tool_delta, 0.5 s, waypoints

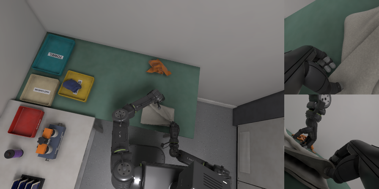R 342 1171 154, 3 67 74, 8 -74 67, 0, tips 14 36 103, 17 49 106, 2 48 106, -11 41 103, -23 44 92. L 252 1196 324, -23 97 -12, -87 -26 -43, 32, tips 13 -17 104, 18 -61 105, 3 -62 105, -11 -63 102, -23 -64 92. Base. Camera 1213, 10 95 30, 99 -11 0

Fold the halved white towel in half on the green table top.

R500500500500500500499t501515493i500488496m501493497r500501500 L501506504500500500501t500500500i500500500l500500500 B500500500
